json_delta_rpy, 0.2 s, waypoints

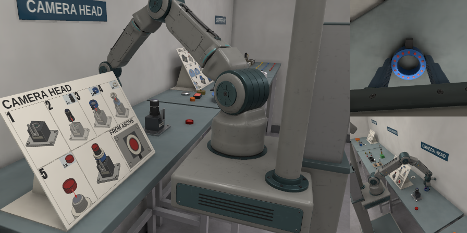R 602 -199 16, 0 0 -100, -37 -93 0, 57. Base. Camera -62 771 409, 35 -89 -30, -93 -37 1

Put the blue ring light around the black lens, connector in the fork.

{"arm": {"position": {"x": -0.1, "y": 0.0, "z": 0.1}, "rotation": {"roll": 0.0, "pitch": -0.1, "yaw": 0.0}, "grip": 0.42}}
